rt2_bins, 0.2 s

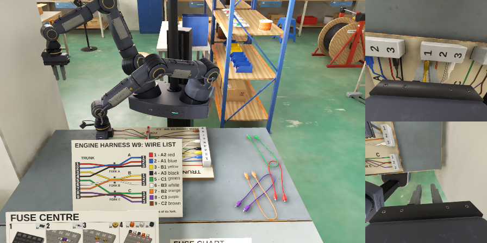R 303 -505 331, 0 0 -100, 26 -97 0, 23. L 464 -211 50, 0 1 -100, -97 -26 0, 11. Base. Camera 1430 423 878, -83 -21 -52, -25 97 0

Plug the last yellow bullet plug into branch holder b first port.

0 128 128 128 128 128 128 201 129 122 128 128 128 128 255 128 128 128
